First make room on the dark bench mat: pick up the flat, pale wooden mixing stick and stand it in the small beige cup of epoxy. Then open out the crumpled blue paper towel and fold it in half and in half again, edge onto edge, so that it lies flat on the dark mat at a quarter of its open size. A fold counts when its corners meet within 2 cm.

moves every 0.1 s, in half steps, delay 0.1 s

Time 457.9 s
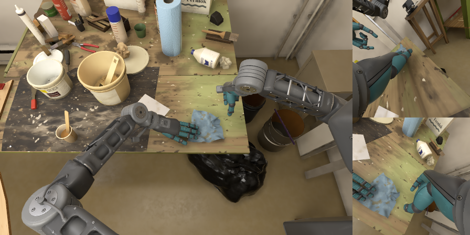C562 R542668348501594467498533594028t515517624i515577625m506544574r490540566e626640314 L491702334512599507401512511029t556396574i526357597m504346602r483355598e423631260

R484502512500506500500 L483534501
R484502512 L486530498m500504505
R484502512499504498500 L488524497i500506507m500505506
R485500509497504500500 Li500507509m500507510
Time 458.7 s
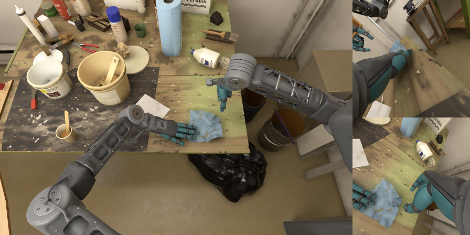C562 R537668353499594465503535594028t515517624i515577625m506544574r490540566e619638315 L489706335517598508402516512035t556396574i527351590m504340593r483352594e424633260

Li500510512r499506507
Lm501512514r499506507
Li500511513m501513514r499507507
Li500512513m501514515r499507507
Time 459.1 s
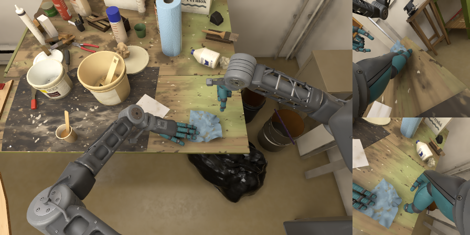C562 R537668353499594465502535594028t515517624i515577625m506544574r490540566e619638315 L489706335518598508402517512034t556396574i527352591m504341595r483354596e424633260

Li500513514m501515515
R498500497 Li500514514m501514515r499506507
Li500514514m501515515r499506507
L488524494498498514500i500515514m501515515r499505506
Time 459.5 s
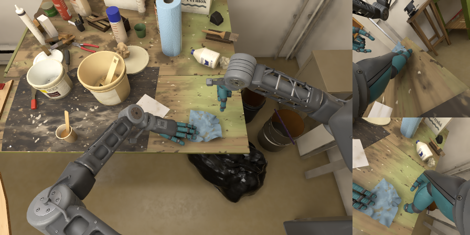C562 R537668353499594465502535594028t515517624i515577625m506544574r490540566e619638315 L489705335519598508402518512032t556396574i527354594m504344598r483356598e424633260

Li501514514m501516516r499505505
Lm501516516
Li501514514m501517516
Lm501517517r499503503
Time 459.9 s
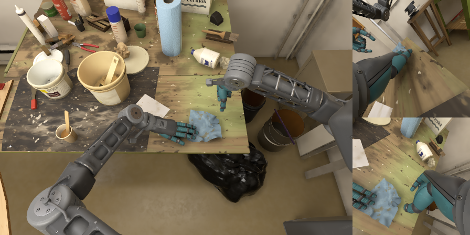C562 R537668353499594465502535594028t515517624i515577625m506544574r490540566e619638315 L489705335520598508403519512030t556396574i527356595m504345600r482357600e424633260

Li501515515r499502502
R494506499500502500500e501492504 Lm501518517
R483516501e495482506 Lm501519518r499501501e499492508
R470528503500504500500e482484506
R457536506500504500500e466494501 Lr499501500
R452542507500506500500 Lm501519518r499500500
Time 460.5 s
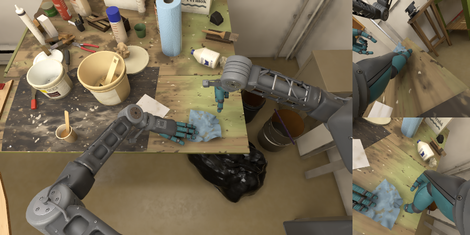C562 R534671353499594465504535594028t515517624i515577625m506544574r490540566e618636316 L489705335520598508403519512030t556396574i527356596m505345601r482357600e424633260

R452542507501506502500 Lr500499499
R461542502
R474542500 Li500515513m501520518r501499499
R488540497500502500500 Li499516514r501499499
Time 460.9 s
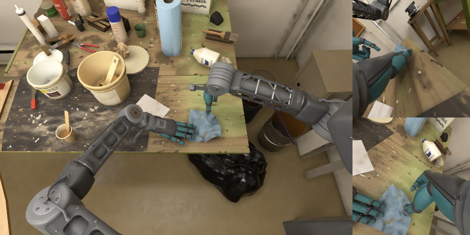C562 R525679355497594466507534594028t515517624i515577625m506544574r490540566e609637315 L489705335520598507403519512030t556396574i527356596m505345601r482357599e424633260

R492538496 Li499515514
R494534495t500503500i500497500 Li499515514r500499499
R496528495t500509499i500491499m500500498r500500498 Lm500519517
R498516494t500505500i500495500m499500500r499500500
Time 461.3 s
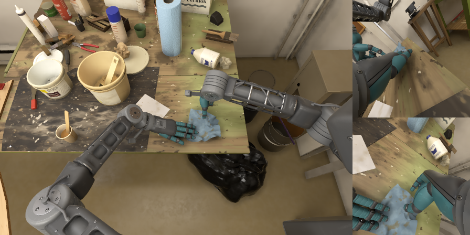C562 R523686355497594465508535594028t515517624i515576625m506544574r490540566e607640314 L489705335521598508403520511029t556396574i527356596m505346601r483356598e424633260

R499508493t500504500i500497500m500500501r500500501
R498502491t500502500i500497500m500500501r500500501
R501502492t500502500
R500500490t500503500i500496500
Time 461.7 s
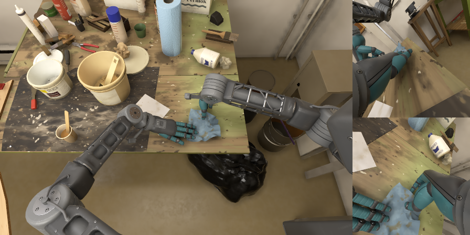C562 R522688354497594466508534594018t515524624i515570625m506543574r490540566e607641313 L489705335521598507403520512029t556396574i527357597m504346602r482355597e424633260

R501500492t500503500i500496500 Lm501519516
R499500493t500503500i500496500
Rt500503500i500496500 Lm501520516
R499500496t500503500i500496500 Lm501520517
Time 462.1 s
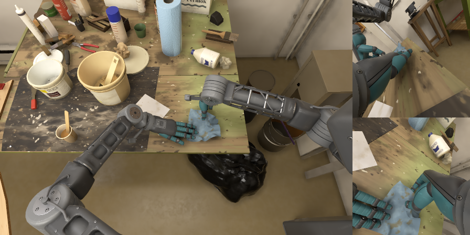C562 R522688353497594466508534594013t515527624i516565625m506544574r490540566e607642313 L489704335521598507403520512029t556396574i527357597m504346601r482355597e424633260

Rt500503500i500496500
Rt500503500i500495500 L491528495i500515513m501521517
Rt499503500i500495500
Rt499501500i500495500 Lm501521518
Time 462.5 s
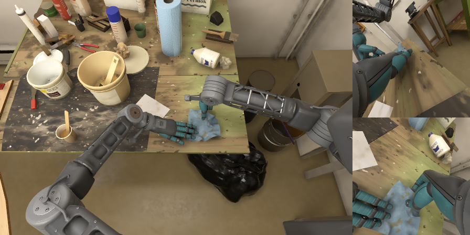C562 R522688352497594466508534594007t516530624i516561625m506544574r490540566e607642313 L489704335521598507403520512029t556396574i527357597m504347602r482355597e424633260

Rt500498500i501495500 Lm501519517
Ri501495500
R500502497i501495500 Lm501520517
Ri501495499
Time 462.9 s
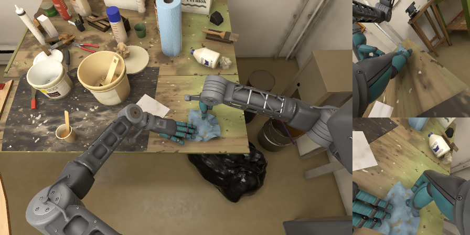C562 R522688352497594466508534594004t515530624i517554626m506544574r490540566e607642313 L489704335521598507403520512028t556396574i527357597m505347602r482355597e424633260

Ri501494498 Li499514513m501519517
Rt500502500i500498499
Rt500508498i500494498m500500499r500500499
Rt500505500i500499500m500500501 Li499513513
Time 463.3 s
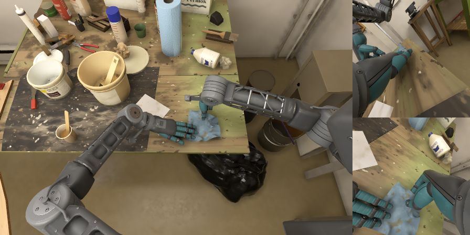C562 R522688352497594466508534594001t515530624i517548624m506544574r490540566e607642313 L489704335521598508403520512029t556396574i527357597m505347602r482355597e424633260

Rt500504500
Rt500504501m500500501r500500501
Rt500505500 Li499514513m501520517
Rt500506500
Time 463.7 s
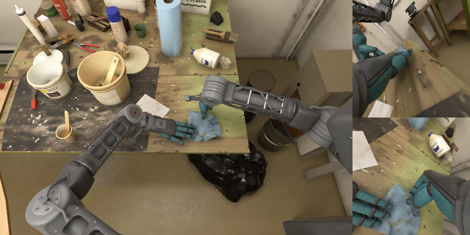C562 R522688352497594466508534594000t515534624i517548625m506543575r490540565e607642313 L489704335521598508403520512029t556396574i527357597m504346602r482355597e424633260

Rt500507500i500502501
Rt500507500 Li499514512
Rt500508499
Rt500509499i500499500 Li499512511
